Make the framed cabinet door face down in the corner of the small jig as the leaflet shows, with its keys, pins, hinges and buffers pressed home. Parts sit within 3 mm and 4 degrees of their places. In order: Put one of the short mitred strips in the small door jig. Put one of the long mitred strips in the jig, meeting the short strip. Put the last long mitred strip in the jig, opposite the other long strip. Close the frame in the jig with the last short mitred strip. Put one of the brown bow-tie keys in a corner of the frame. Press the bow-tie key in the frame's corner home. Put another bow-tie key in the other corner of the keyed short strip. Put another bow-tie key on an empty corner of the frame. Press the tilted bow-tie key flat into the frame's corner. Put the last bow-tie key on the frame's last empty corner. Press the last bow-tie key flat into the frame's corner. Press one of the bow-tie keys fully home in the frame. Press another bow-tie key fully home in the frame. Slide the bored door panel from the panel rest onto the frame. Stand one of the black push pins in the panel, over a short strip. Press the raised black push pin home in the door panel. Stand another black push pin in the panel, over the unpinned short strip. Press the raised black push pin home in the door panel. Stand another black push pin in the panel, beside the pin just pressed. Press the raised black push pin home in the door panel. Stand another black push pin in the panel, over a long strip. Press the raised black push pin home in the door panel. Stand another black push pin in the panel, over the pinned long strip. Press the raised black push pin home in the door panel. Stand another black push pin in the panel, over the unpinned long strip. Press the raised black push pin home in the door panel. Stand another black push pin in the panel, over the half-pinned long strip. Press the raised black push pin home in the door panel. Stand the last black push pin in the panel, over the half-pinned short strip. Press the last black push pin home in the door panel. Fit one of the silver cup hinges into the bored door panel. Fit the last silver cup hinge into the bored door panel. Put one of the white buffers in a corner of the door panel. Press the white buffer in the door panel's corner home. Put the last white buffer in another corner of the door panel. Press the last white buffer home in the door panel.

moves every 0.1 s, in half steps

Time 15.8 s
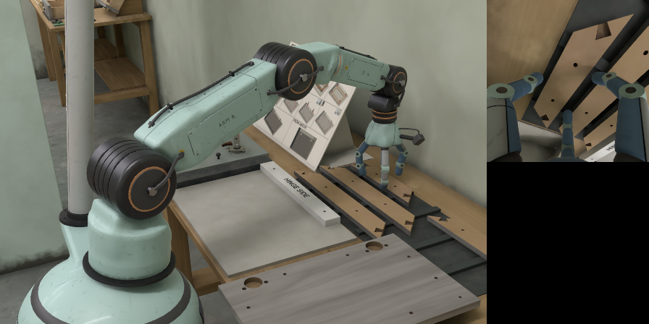C523 R578664597500600500409500460086t500449647i544525647m456525647e515577542

R500512502
R500510502
R500510500
R500512500
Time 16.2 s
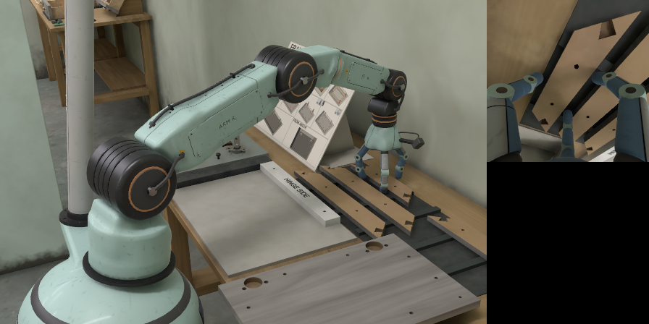C523 R578666597500600500409500460086t500449647i544525647m456525647e515578542

R500510500
R500506500
hold
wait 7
Rt500505500i496498500m504498500
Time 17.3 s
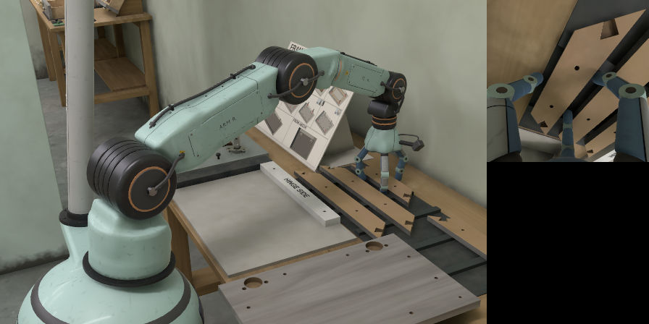C523 R578667597500600500409500460086t500449647i544525647m456525647e515579542

hold
Rt500505500i496498500m504498500
Rt500505500i496498500m504498500
Rt500505500i496498500m504498500
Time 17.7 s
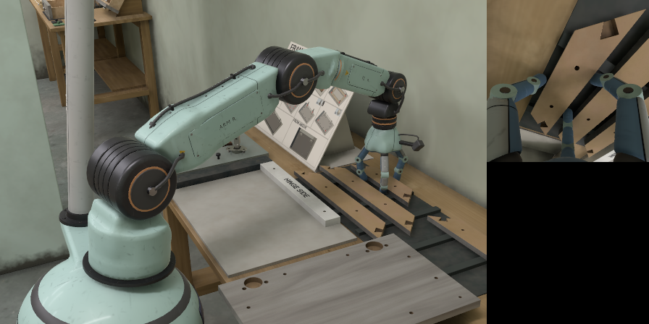C523 R578667597500600500409500460075t500455647i540523647m460523647e515579542

Rt500505500i496497500m504497500
Rt500501500i496497500m504497500
Ri495497500m501499500
hold
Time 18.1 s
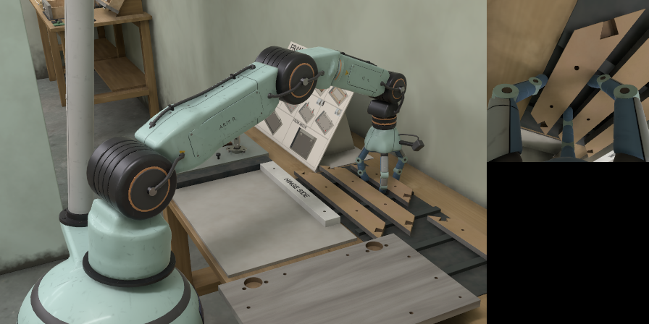C523 R578667597500600500409500460069t500456647i535521647m464521647e515579542

Ri495497500m499500500
Ri495496500
hold
Rt500503499i497497499m504498499
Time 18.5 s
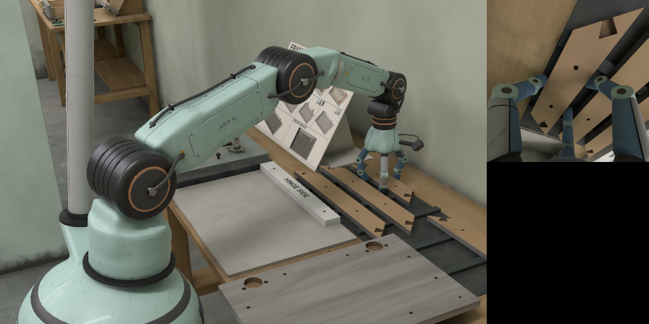C523 R578667597500600500409500460067t500456647i532520647m463521647e515579542

Rt500511498i490493496m512493497
Rt500517496i483488493m520489494
Rt500520495i481487492m518488494
Rt500522495i486486494m513488496
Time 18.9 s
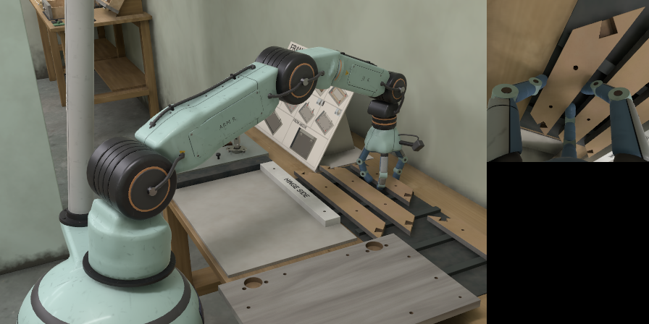C523 R578667597500600500409500460050t500457647i519518643m478518644e515579542

Ri493486496m505488498
Rt500521495i491487495m508489496
hold
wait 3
R500494500
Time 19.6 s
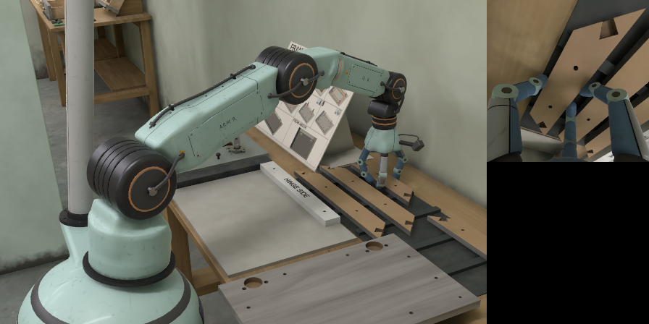C523 R578667597500600500409500460047t500457647i517518643m480518643e515579542

R500488498
R498482499
R498480500
R500478500i494486495m506489496
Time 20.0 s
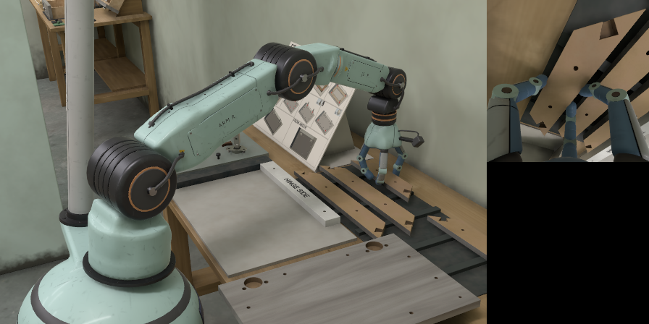C523 R578664597500600500409500460047t500457647i517518643m480518643e515577542

R500480498
R500486498
R500490500
hold
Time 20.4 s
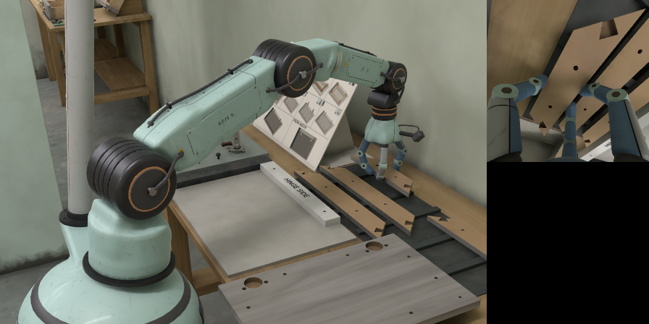C523 R578661596500600500409500460047t500457647i517518643m480518643e514575542

hold
hold
R486492493
R472484486500502500500
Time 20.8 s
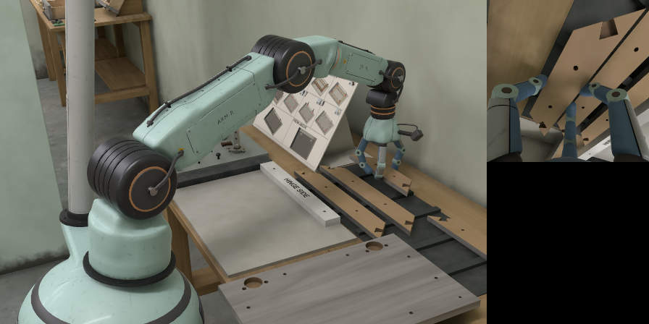C523 R576660596500600500408500460047t500457647i517518643m480518643e514573541

R458474480500504500500
R448472474500504500500
R442474473500506500500i494485496m505488497
R438478476500510500500
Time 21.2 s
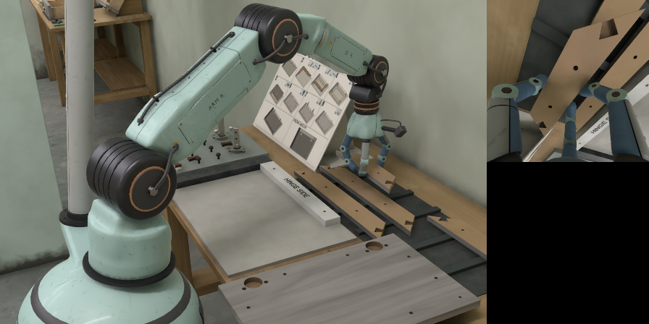C523 R564655590500600500407500464047t500457647i517518643m480518643e507556537

R437484479498516500500
R433486478499520502500
R431486478500524502500
R431486478500524500500
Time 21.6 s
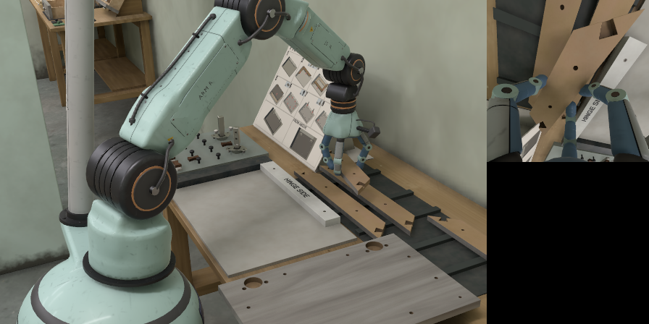C523 R549651585500600500402501479047t500457647i517518644m481518644e499544533

R431488480498524500500
R432490482499524502500i495484495
R432490484500524502500
R434492484500524502500
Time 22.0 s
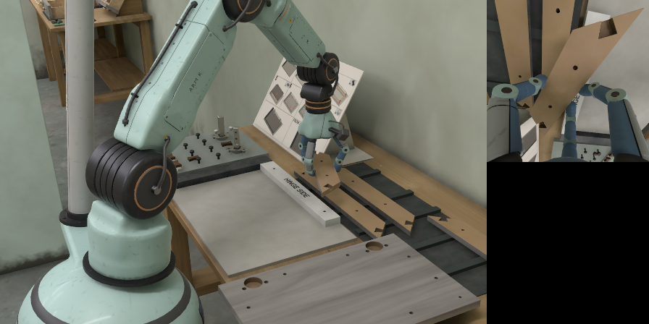C523 R534649581500600500400500498047t500456647i517517644m481517644e491535528

R438494483498522500500
R442496484498522500500
R445498487500526502500m504487496
R450498490500528502500i492488495m506490496
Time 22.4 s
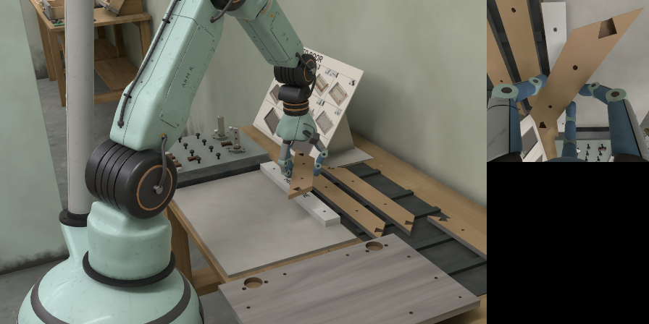C523 R522649578500600500401500517047t500456647i517517644m481517643e485529525

R451498496500526500500
R452500500500526500500
R452500504499526502500
R450500506499528502500
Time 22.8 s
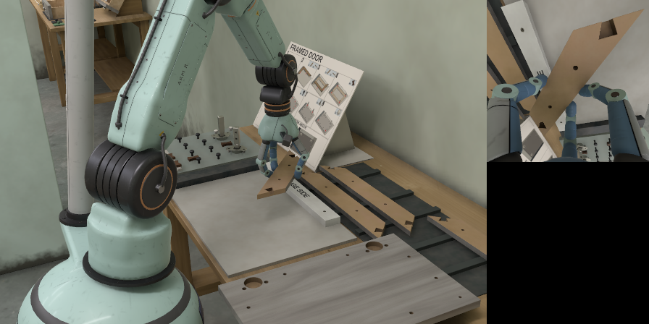C523 R512649578500600500406500534046t500457647i516518643m481518643e480526524

R449500511500528500500
R450500515500528500500
R452500516500526500500
R453500520500526502500
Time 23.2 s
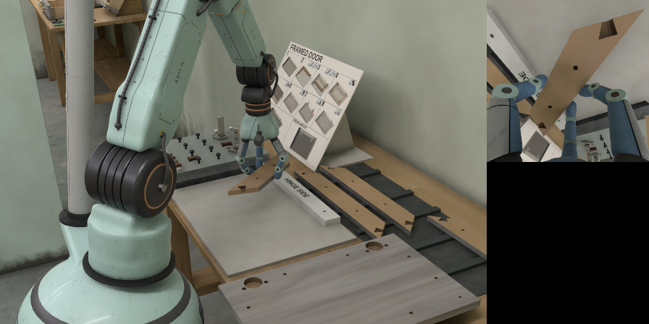C523 R500649581500600500416500555046t500457647i516518643m481518643e476525525

R453502524500528502500i494487496
R453504526500526500500
R453502528500526500500
R454500530500528500500
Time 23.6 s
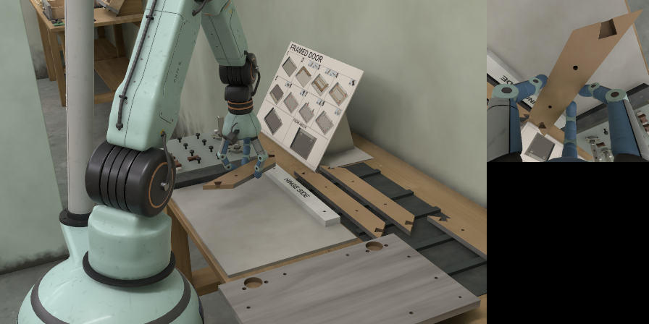C523 R490649587500600500429500571046t500457647i516518643m481518643e473525528

R457502534500528502500
R460504537500526502500
R462504538500526500500
R464504538502526500500
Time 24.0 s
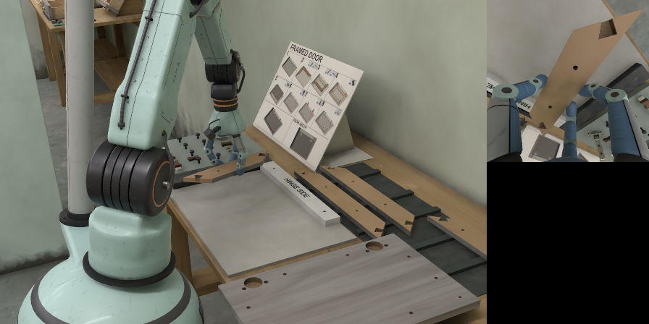C523 R481650595500600500446501584046t500457647i516518643m481518643e470527533

R466506537502524501500i495486495m505489497
R472504536500522502500
R478504528500516500500
R486502520500510500500
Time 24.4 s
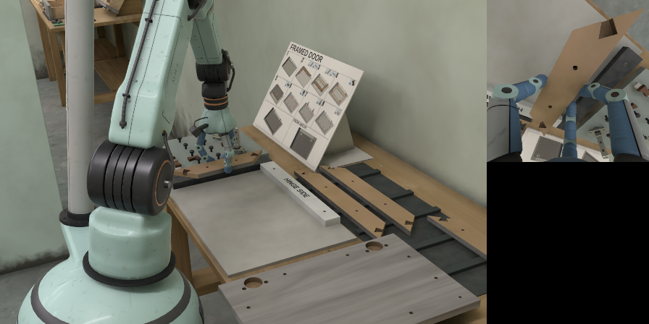C523 R475651602500600500458500591046t500456647i516518643m481518643e468530538

R492502510
hold
hold
hold
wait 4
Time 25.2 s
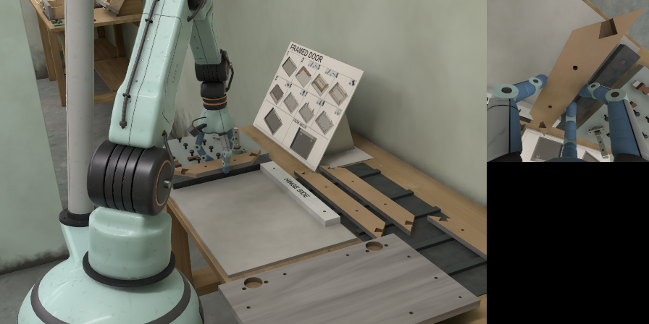C523 R475652603500600500459500591046t500456647i516518643m481518643e467530539

hold
R501506504
R500514506i496485496
R498524509
R499530511500502500500
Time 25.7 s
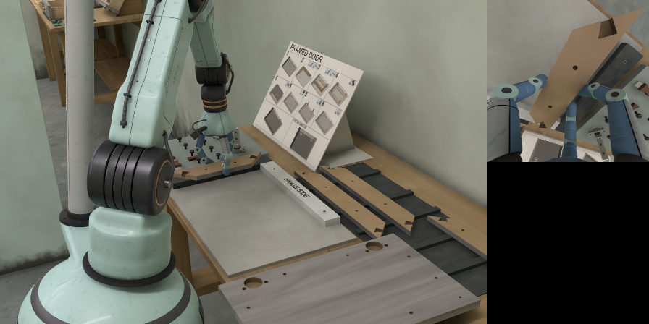C523 R475654604500600500459500591046t500456647i516517643m482517643e468532541

R499534513
R500536515i493488496m505490497
R499532513
R500528508
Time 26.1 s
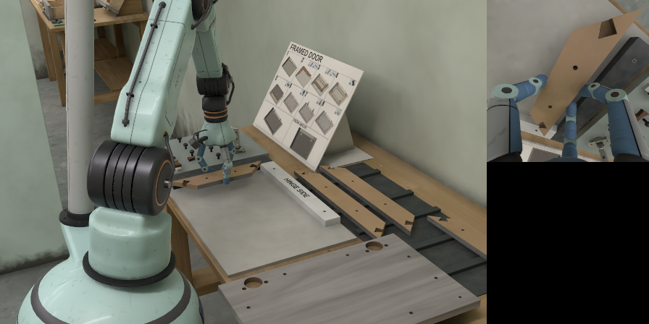C523 R475662607500600500460500592046t500457647i516518643m482518643e468537547

R502520508
R501514506
hold
R498502500
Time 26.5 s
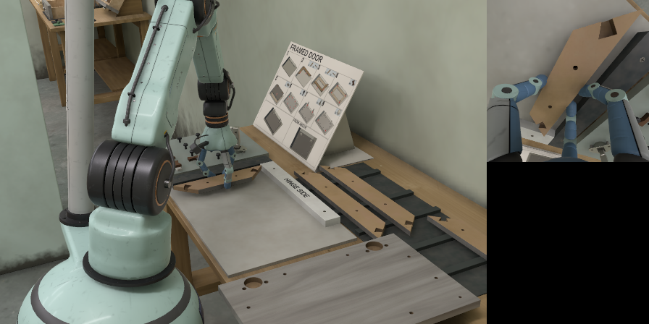C523 R475665608500600500460500592046t500457647i516518643m482518643e469539549

hold
R500500500
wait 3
R500502498
R501506498
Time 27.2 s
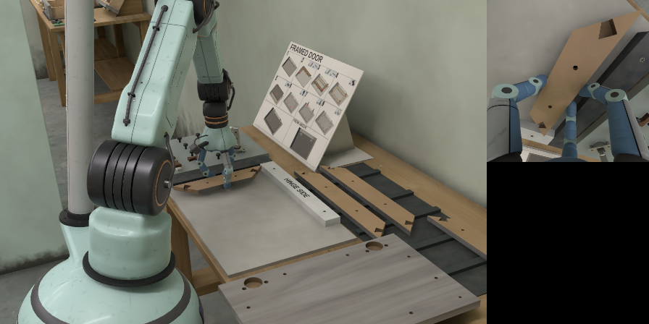C523 R475666608500600500460500592046t500457647i516518643m482518643e469539549

R502506500
R500504502i494487495m506490496
R498504500
R498504500
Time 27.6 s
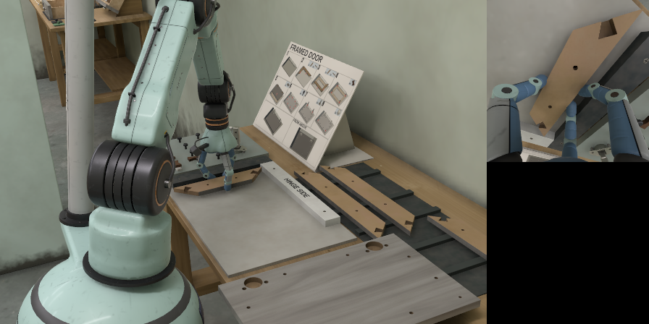C523 R475667608500600500460500592046t500457647i516518643m482518643e469540550

R500504500
R500504500
R500504500
R500504500
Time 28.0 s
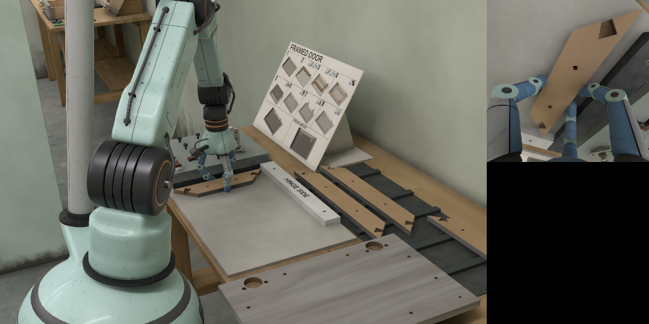C523 R475668608500600500460500592046t500456647i516518643m482518643e469541550

R500504500
R500500500
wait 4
Ri495486495m505490497
hold
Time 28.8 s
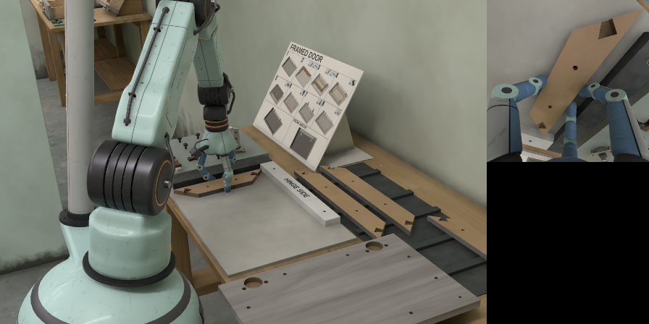C523 R475668608500600500460500592046t500456647i516518643m482518643e469541550

hold
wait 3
Rt500516497i494493497m505494498
Rt500505499i499496499m501497499
Rt500499500i501500500m499500500
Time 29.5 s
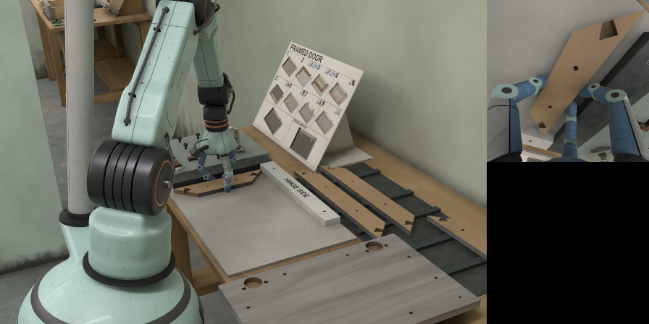C523 R475668608500600500460500592046t500456647i515519643m482518643e469541550

Rt500497500i503501500m497501500
Rt500495500i505502500m495502500
Rt500488499i524509502m478508502
Rt500489500i526507503m478507503
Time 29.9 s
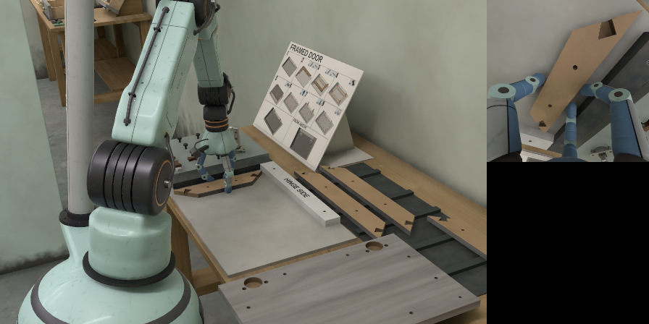C523 R475668608500600500460500592061t500449647i523521644m475521644e469541550

Rt500497500i519504502m483504502
Rt500506500i508500501m493501501
Rm496500501
Rm497500501
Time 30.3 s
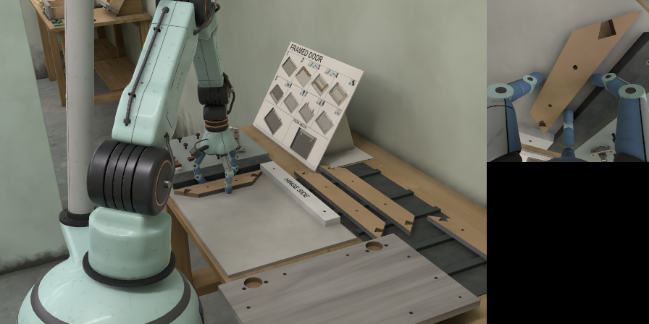C523 R475668608500600500460500592083t500449646i542525646m459525646e469541550

Ri501500500
Rm497500500
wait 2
R500492500
R500482500
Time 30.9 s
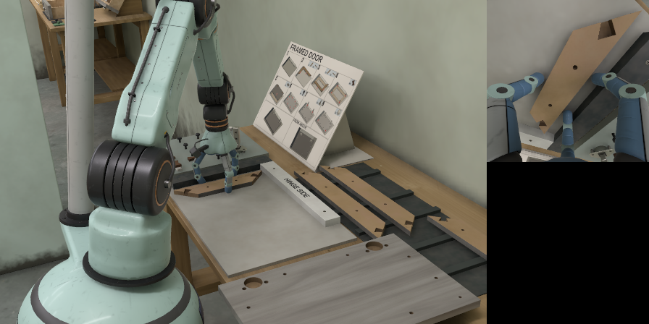C523 R475667608500600500460500592084t500450646i543525646m456525646e469540550

R500476500m501500500
R500478500
R500486500
hold
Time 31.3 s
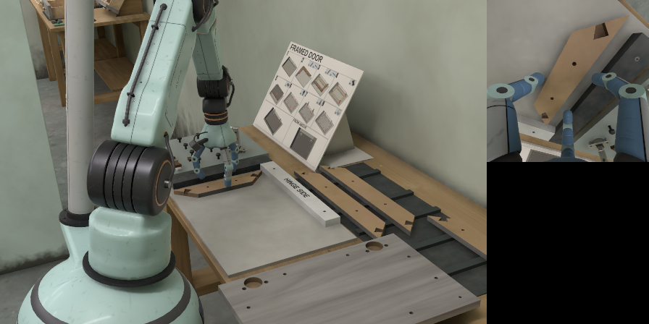C523 R475663608500600500460500592084t500450646i543525646m456525646e468538548

hold
hold
R500500498t500512500i490494500m510494500
R501500496m511494500
R502500491t500512500i490494500m511494500
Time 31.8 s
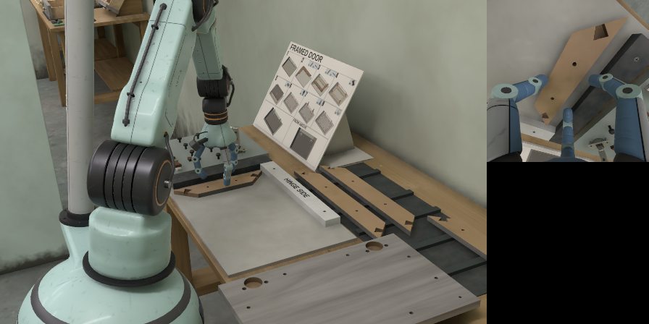C523 R475663608500600500460500592068t500459647i536521646m463521647e468538547

R501500489t500512500i490494500m511494500
R502500491t500512500i490494500m510494500
R502502491t500512500i490494500m511494500
R500502494t500512500i490494500m511494500
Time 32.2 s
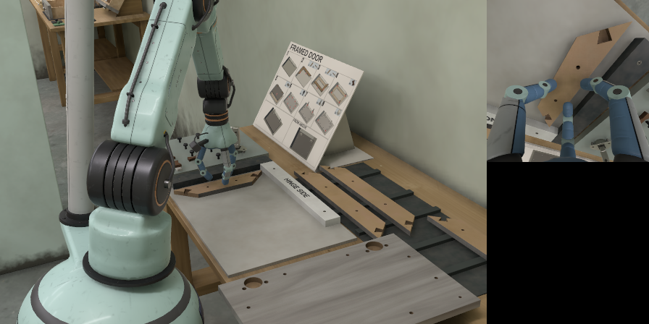C523 R475663606500600500460500592044t500472647i526516647m474515647e469537546

R499500496t500511500i490494500m511494500
Rt500505500i496497500m505497500
Rt500503500i495497500m505497500
Rt500503499i497498499m503498499
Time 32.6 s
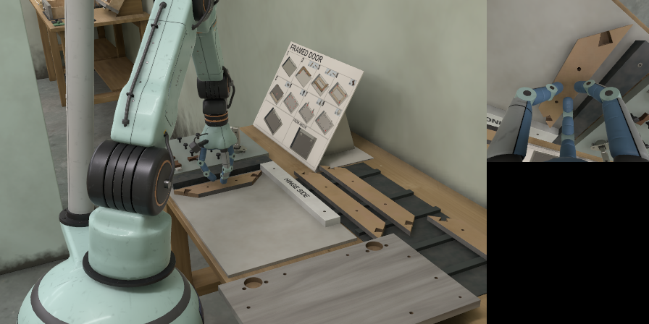C523 R475663605500600500460500592022t500483647i517510647m484509647e469537546

Rt500507497i492496496m508495496
Rt500501500i498499500m501500500
Rt500498501i500500501m499501501
hold
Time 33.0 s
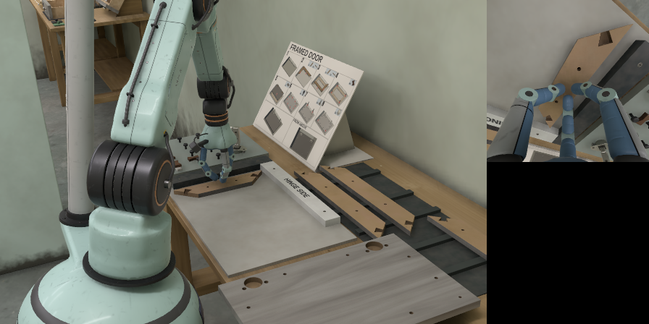C523 R475663605500600500460500592014t500485646i513508646m488507646e469537546

hold
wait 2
R502502500
hold
R500504500
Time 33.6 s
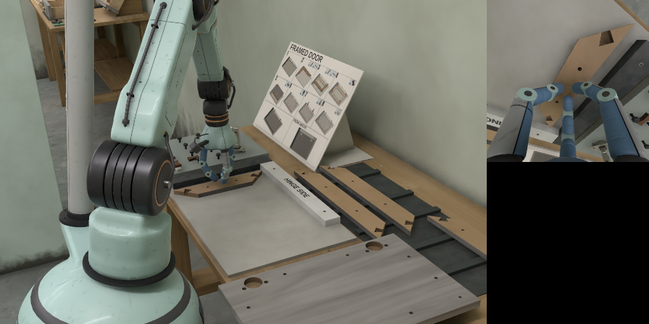C523 R475663605500600500460500592016t500484646i514508646m486508647e469537546

R500506500
R500508500
R500506500
R500506500
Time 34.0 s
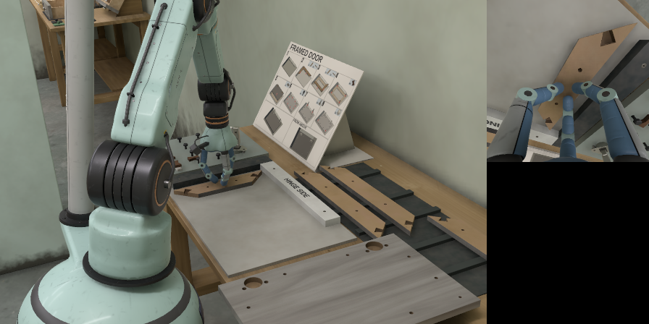C523 R475665605500600500460500592016t500484646i514508646m486508647e469538547

R500506500
R500500500
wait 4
Rm499500500
hold
R500502498
hold
R500504500
hold
hold
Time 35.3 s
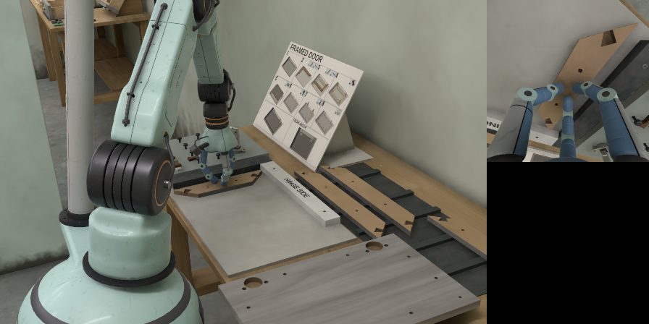C523 R475665605500600500460500592016t500484646i514508646m486508646e469538547

R501506504
R500504508
R501504510
R499504513
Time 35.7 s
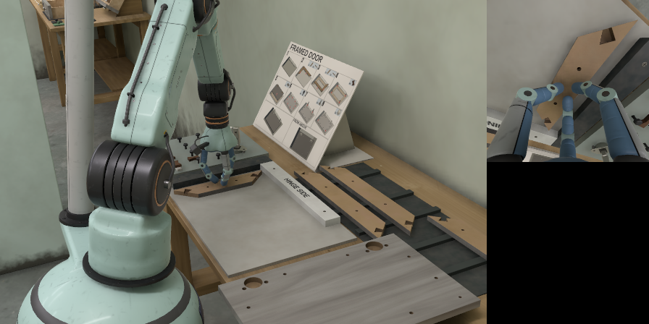C523 R475665606500600500460500592016t500484646i514507646m486508646e469538548

R499504513
R499504513502498500500m500501501
R501504512i501501501
R501504512t500500501
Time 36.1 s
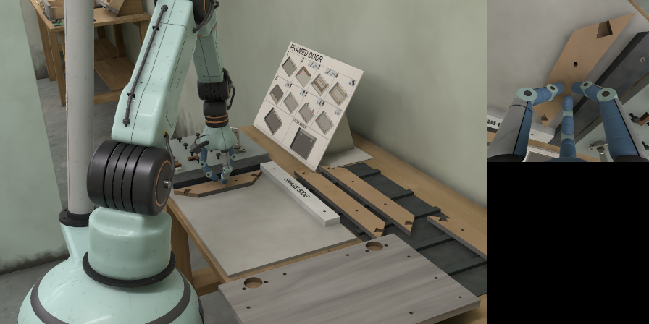C523 R475665609500600500459500591016t500484646i514508646m487508646e469539549

R499506513
R499506513
R500506515i500501500
R499506513t500501500
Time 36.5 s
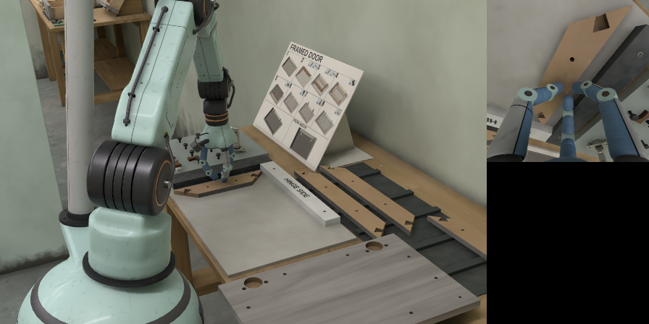C523 R475665611500600500459500591017t500483647i514508647m486508647e469541550

R501504512
R501504510
R500504506500498500500
Rt500501500
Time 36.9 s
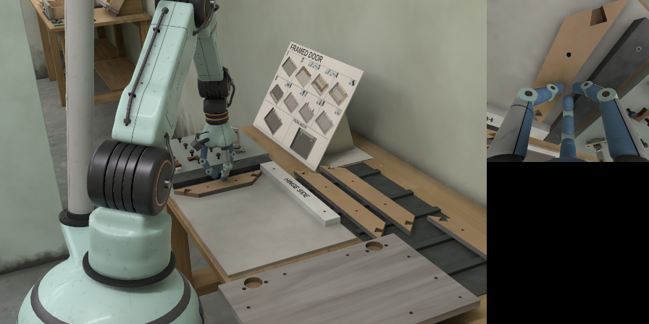C523 R475665613500600500459500591017t500484647i514508647m486508647e468541551

R500506502t500501499
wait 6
Rt500499501
hold
R500500500
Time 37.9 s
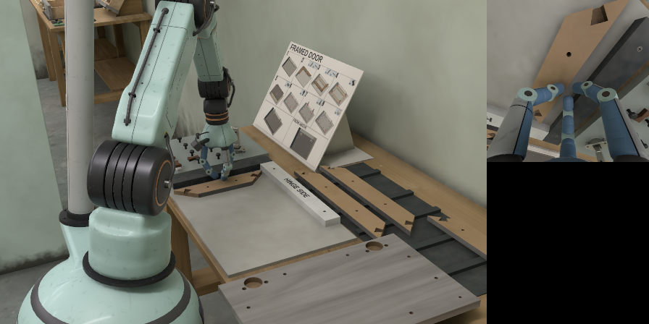C523 R475665613500600500459500591016t500485646i514508647m486508647e468542551

R500496500
R500492500
R500488500
R500488502
